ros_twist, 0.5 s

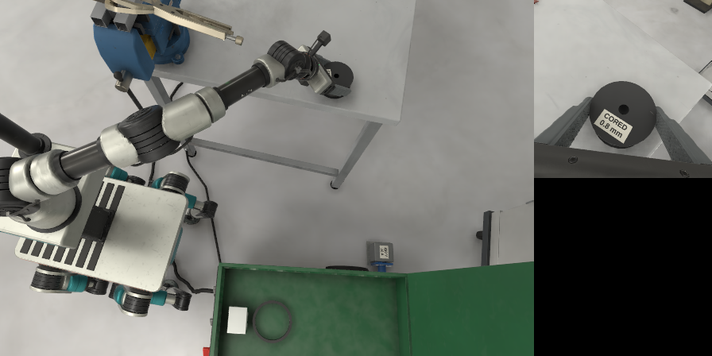R 695 548 885, 50 45 -74, 67 -74 0, 99. Camera 637 -85 1790, -7 30 -95, 97 23 0

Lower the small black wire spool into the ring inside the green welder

twist: {linear: {x: 0.018, y: -0.063, z: 0.045}, angular: {x: 0.00, y: -0.01, z: -0.18}}
gripper: {position: 0.089}
